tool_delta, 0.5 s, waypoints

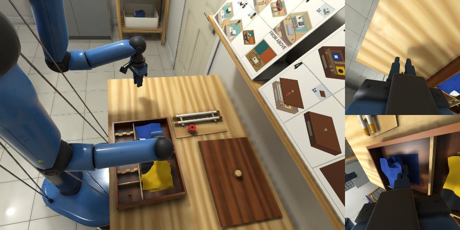R 17 764 433, -13 81 58, 18 59 -79, 2. L -87 723 748, 0 100 0, 62 0 -79, 18. Base. Camera 1619, 10 79 61, 99 -13 0

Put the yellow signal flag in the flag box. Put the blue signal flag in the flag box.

R499524498503500500521 L500500500 B500500500
